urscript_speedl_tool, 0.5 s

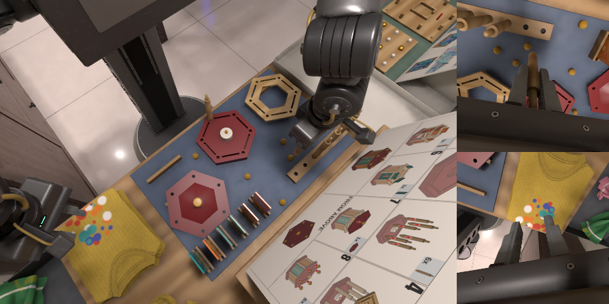R -295 462 38, 0 100 0, -23 0 -97, 31. L 176 529 232, 0 100 0, -76 0 -65, 15. Base. Camera 703, -1 93 36, 100 1 0

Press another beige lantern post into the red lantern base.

speedl(in_tool([0.000, 0.000, 0.000, 0.00, 0.00, 0.00]), a=5) # right
rq_move(183) # right
speedl(in_tool([-0.100, 0.070, -0.002, -0.01, 0.01, 0.56]), a=5) # left
rq_move(255) # left
set_base([0.000, 0.000, 0.000])
